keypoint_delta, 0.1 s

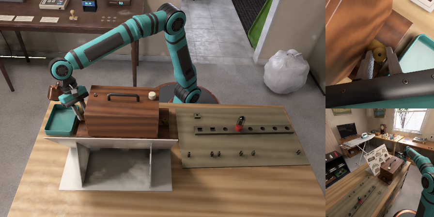R -301 905 808, 33 89 -31, -68 0 -73, 26. Camera 954, 4 72 69, 100 -5 0

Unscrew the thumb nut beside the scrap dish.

R484500474503501543544501540
